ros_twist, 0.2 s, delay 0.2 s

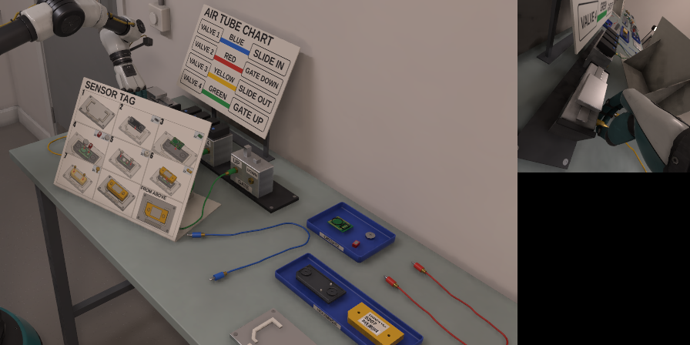R 376 -606 924, 0 -1 -100, -88 -48 0, 7, tips 14 34 124, 24 56 125, 6 56 125, -10 43 56, -22 42 51. Base. Camera -1443 -819 1858, 84 -8 -54, -7 -100 4

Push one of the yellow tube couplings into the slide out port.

twist: {linear: {x: 0.008, y: -0.017, z: 0.000}, angular: {x: -0.01, y: -0.01, z: -0.08}}
gripper: {position: 0.000}
thumb: {thumb_x: 0.000, thumb_y: 0.000, thumb_z: 0.000}
index: {index_x: 0.000, index_y: 0.000, index_z: 0.000}
middle: {middle_x: 0.000, middle_y: 0.000, middle_z: 0.000}
ring: {ring_x: 0.000, ring_y: 0.000, ring_z: 0.000}
little: {little_x: 0.000, little_y: 0.000, little_z: 0.000}
cmd_vel: {linear: {x: 0.000, y: 0.000}, angular: {z: 0.00}}
